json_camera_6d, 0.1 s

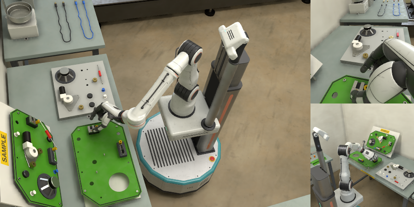R -319 103 1761, -69 56 45, -29 -79 54, 33, tips 22 29 177, 21 105 178, 9 61 105, -14 57 92, -31 56 85. Base. Camera 1601, 9 -59 -80
{"arm": {"position": [-0.319, 0.103, 1.761], "rotation": [-0.662, -0.246, -0.708, -0.287, -0.789, 0.543], "gripper": 0.033, "thumb": [0.022, 0.029, 0.177], "index": [0.021, 0.105, 0.178], "middle": [0.009, 0.061, 0.105], "ring": [-0.014, 0.057, 0.092], "little": [-0.031, 0.056, 0.085]}, "base": [0.000, 0.000, 0.000]}

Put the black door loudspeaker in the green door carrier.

{"arm": {"position": [-0.319, 0.103, 1.761], "rotation": [-0.663, -0.245, -0.707, -0.286, -0.790, 0.542], "gripper": 0.056, "thumb": [0.021, 0.011, 0.179], "index": [0.024, 0.125, 0.180], "middle": [0.008, 0.068, 0.136], "ring": [-0.014, 0.056, 0.093], "little": [-0.030, 0.056, 0.085]}, "base": [0.000, 0.000, 0.000]}
